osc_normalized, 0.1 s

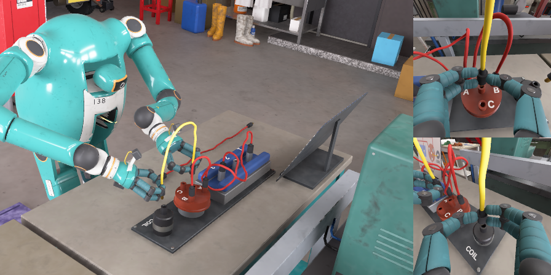R 606 -245 157, 71 59 -40, 65 -76 2, 11, tips 0 -15 130, 12 12 130, -12 14 131. L 605 -102 158, 91 -8 -41, -10 -99 -3, 11, tips 0 14 130, 12 -14 129, -12 -14 132. Base. Camera 1305 -1166 922, -47 76 -45, 82 57 10

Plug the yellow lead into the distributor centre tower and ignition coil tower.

[0.010, 0.001, 0.002, 0.000, 0.000, 0.000, 1.00, 0.000, 0.000, 0.000, 0.000, 0.000, 0.000, 0.000, 0.000, 0.000, 0.013, -0.001, -0.001, 0.000, 0.000, 0.000, 1.00, 0.000, 0.000, 0.000, 0.000, 0.000, 0.000, 0.000, 0.000, 0.000, 0.000, 0.000, 0.000]
